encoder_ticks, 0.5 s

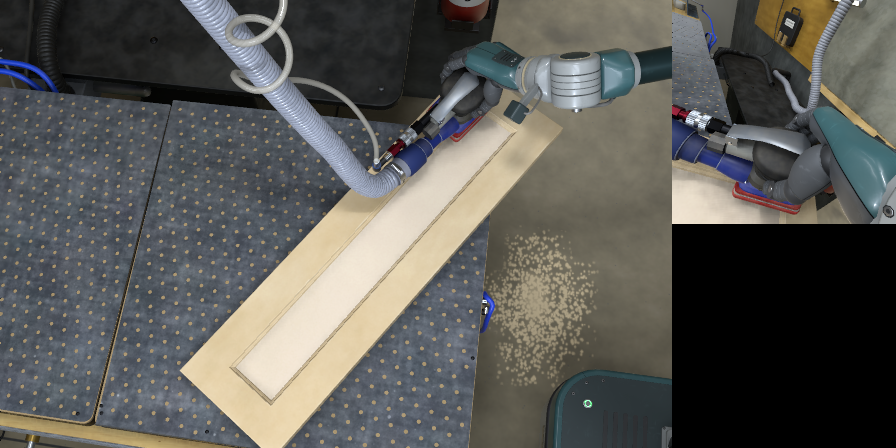R joints 131 97 -124 119 -135 62 -104, 507 -452 95, 38 4 -93, 73 -63 27, 52, tips 15 8 125, 20 77 125, 3 72 126, -12 72 122, -28 74 109. Torso joints 630. Camera 532 254 1308, 11 -35 -93, -99 -15 -6
3534,3154,633,3398,515,2757,861,52,15,8,125,20,77,125,3,72,126,-12,72,122,-28,74,109,630

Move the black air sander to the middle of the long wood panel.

3491,2967,653,3413,541,2816,1030,37,17,42,119,20,64,123,4,56,121,-12,67,121,-28,71,109,630
